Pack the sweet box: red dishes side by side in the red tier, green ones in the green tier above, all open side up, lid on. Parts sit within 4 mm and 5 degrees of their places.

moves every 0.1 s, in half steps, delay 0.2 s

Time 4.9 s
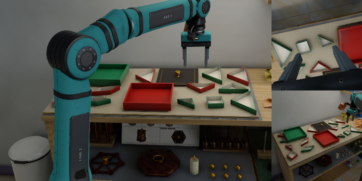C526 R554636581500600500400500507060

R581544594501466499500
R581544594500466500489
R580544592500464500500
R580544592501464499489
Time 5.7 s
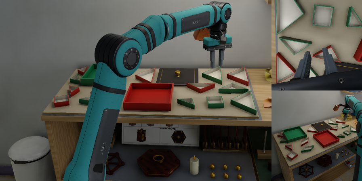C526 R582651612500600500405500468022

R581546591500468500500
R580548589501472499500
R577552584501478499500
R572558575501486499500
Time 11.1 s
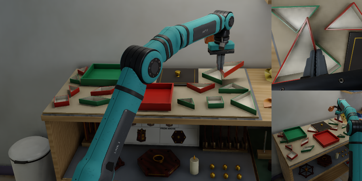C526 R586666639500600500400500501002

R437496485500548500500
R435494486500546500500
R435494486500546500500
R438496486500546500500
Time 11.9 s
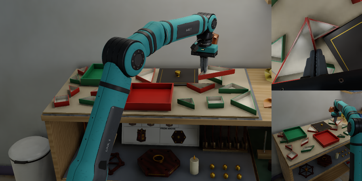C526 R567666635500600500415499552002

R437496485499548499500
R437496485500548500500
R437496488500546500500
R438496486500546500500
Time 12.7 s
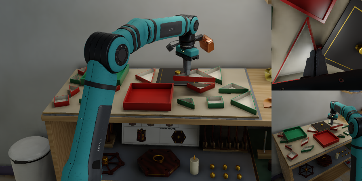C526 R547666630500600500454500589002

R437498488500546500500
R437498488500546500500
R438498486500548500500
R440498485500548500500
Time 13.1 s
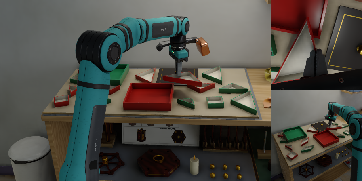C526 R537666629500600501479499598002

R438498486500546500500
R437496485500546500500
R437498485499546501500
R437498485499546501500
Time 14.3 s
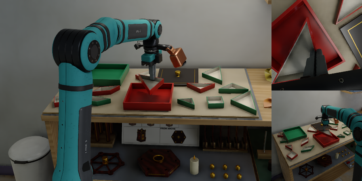C526 R506666622500600500559500581002

R444498487500542500500
R454502488499536501500
R464508490499528501500
R476514492499520501500
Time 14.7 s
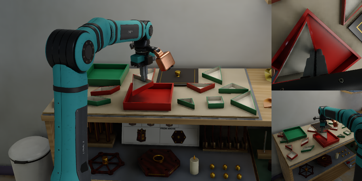C526 R498666621501600500575499567002

R486514494
R493510495
hold
hold
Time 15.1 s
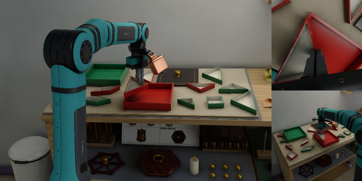C526 R495669620500600500580500560002

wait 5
R501498499
hold
hold
R500496497
hold
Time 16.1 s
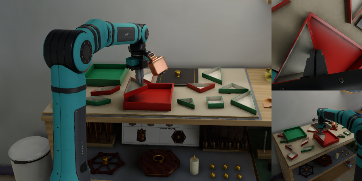C526 R495669620500600500580500560002

hold
R501504499500502500500
R504512499
R506524497
R506534497
R504538499
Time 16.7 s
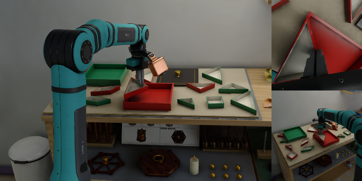C526 R496671620500600500581500559002

R504538499
R501530499
R500522497
hold
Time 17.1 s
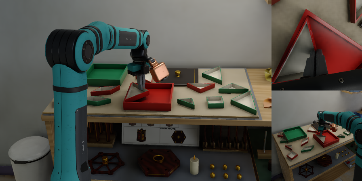C526 R496678620500600500581500559002

hold
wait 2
R499500499
R499502499
R497508500
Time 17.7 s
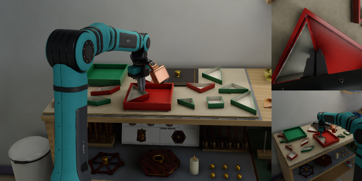C526 R496679619500600500581500559002

R497512500
R497512500
R497510500
hold
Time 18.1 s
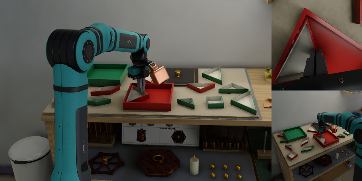C526 R496680620500600500581500559002

hold
R497512500500500500514
R497512500500500500511
hold
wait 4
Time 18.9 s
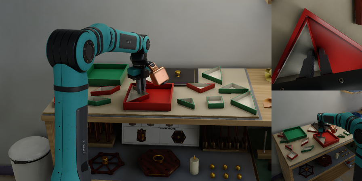C526 R496682620500600500581500559013

hold
hold
R500488497
R500476497
R499458499
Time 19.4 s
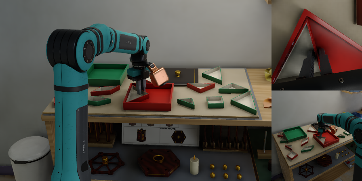C526 R496682620500600500581500559013

R500442503
R499434523
R501436545501500501505
R501454575
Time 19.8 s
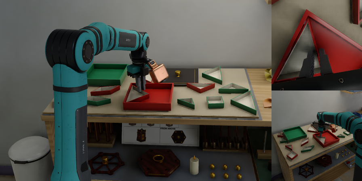C526 R496675620500600500581500559013

R505474596500500500504
R504490608
R504498613
R503500609
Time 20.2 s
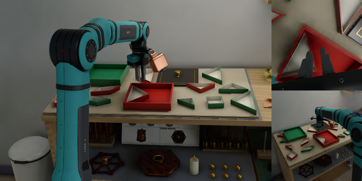C526 R496668632500600500581500559018

R502500602503500500503
R501504586
R500508568
R500512544
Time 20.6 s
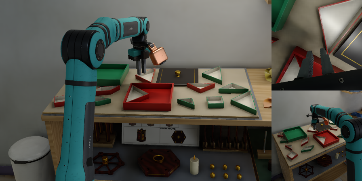C526 R497669652500600500581500559020

R501512521
hold
R500502500
hold
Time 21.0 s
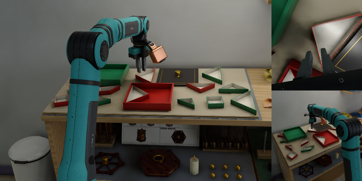C526 R497671658500600500581500559020

hold
R500504497
R499512499
R497524497
R497536497
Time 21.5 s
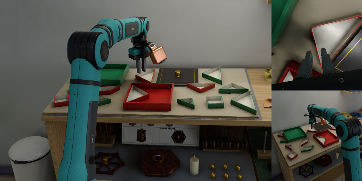C526 R497672658500600500581500559020

R499542499
R500542500
R500532500
R499522499
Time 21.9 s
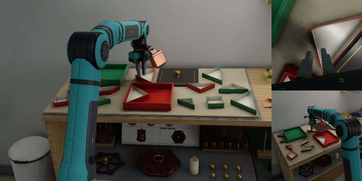C526 R496678658500600500581500559020

R500510497
hold
hold
hold
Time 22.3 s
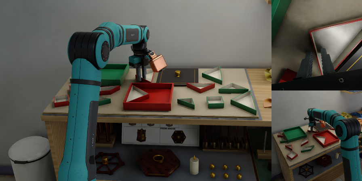C526 R496682658500600500581500559020

R499498499500500500480
hold
hold
hold
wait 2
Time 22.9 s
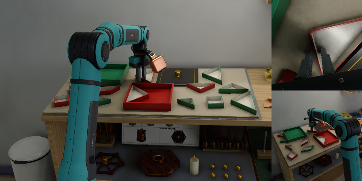C526 R496682658500600500581500559003

hold
R501496499
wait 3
R500486497
R500474497
R501454499
R501438499
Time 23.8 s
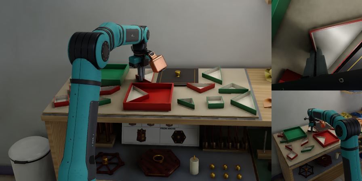C526 R496681658500600500581500559002

R505430490500490500500
R511430479500478500500
R514450468500466500500
R517472462500460500500
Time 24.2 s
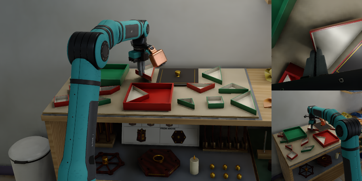C526 R497671657500600500578500563002

R517488460500458500500
R516494458500456500500
R517494457501456499500
R519496458501456499500
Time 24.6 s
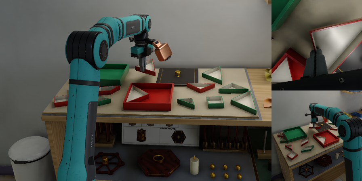C526 R500668652500600500563500577002

R520498460501456499500
R520496460500456500500
R519498458500454500500
R519498458500454500500
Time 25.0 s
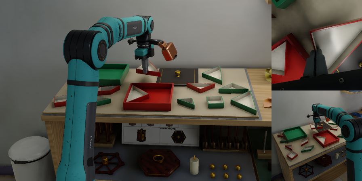C526 R503668644500600500539500592002

R519498458500456500500
R519496458501456499500
R519494458501456499500
R517494460501454499500
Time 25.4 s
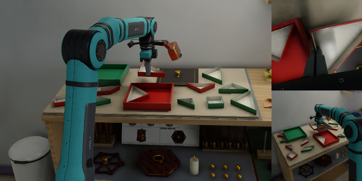C526 R506668639500600500517500599002

R517496460500454500500
R519496458500456500500
R519498458500456500500
R517498457500456500500
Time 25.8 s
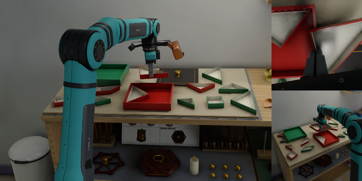C526 R509667632500600500491500600002

R517496457500454500500
R517496457500456500500
R518498461500458500500
R517498465500460500500
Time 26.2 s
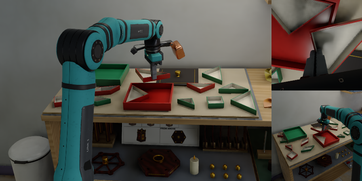C526 R512668625500600500466500594002

R514504468501464499500
R511508474501472499500
R508514482500482500500
R502516490500490500500
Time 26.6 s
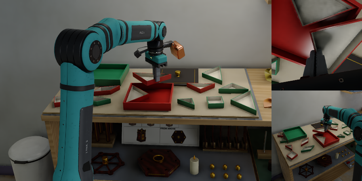C526 R514668619500600500444500583002

R500514494
hold
hold
hold
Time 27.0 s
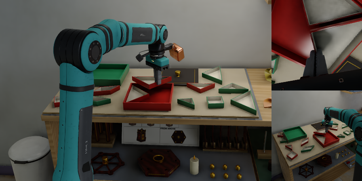C526 R515671618500600500441500580002

R500498497
R500502494
R500508492
R499516490
R499524493
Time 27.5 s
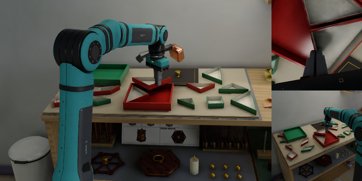C526 R515672618500600500441500580002

R499530496
R500530497
R500524497
R499516499
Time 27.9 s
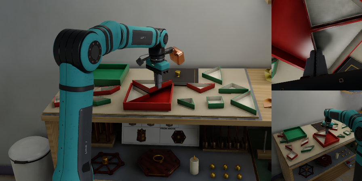C526 R515676617500600500441500580002

R499510499
hold
hold
hold
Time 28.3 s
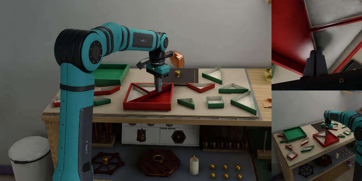C526 R515679617500600500441500580002

hold
R499498501
R497500503
R497502503
R499502501
R500502500
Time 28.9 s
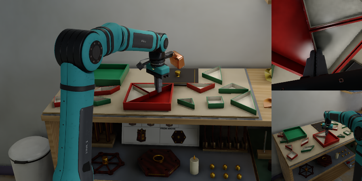C526 R515680617500600500441500580002

R500502500
hold
hold
hold
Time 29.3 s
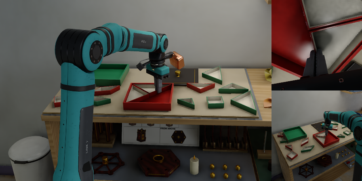C526 R515680618500600500441500580002

R500498500500500500514
R500498500500500500511
hold
R499498499
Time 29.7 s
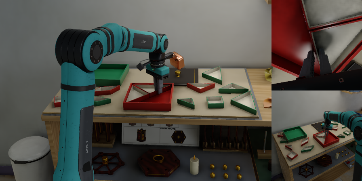C526 R515681618500600500441500580013

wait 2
R499488499
R499478496
R496458498
R490444501500502500500
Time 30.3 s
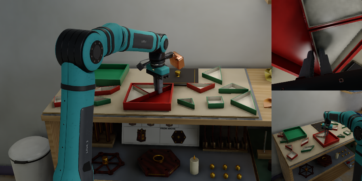C526 R515680618500600500441500580013

R464442511500510500500
R437450520500518500500
R410468529500524500500
R393482534500530500505
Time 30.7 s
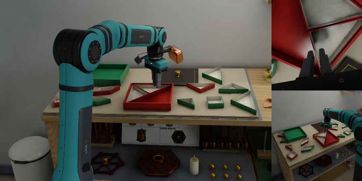C526 R509670620500600500446500584013

R384492537500532500500
R380496538500532500503
R380496538500532500500
R380496538501532501500
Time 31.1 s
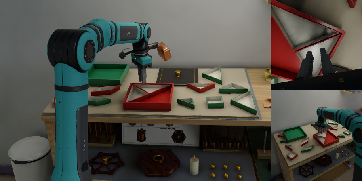C526 R493669625501600500459500591016

R382498538501532501500
R384498537501532501500
R388498535501532501500
R397498533501530501505
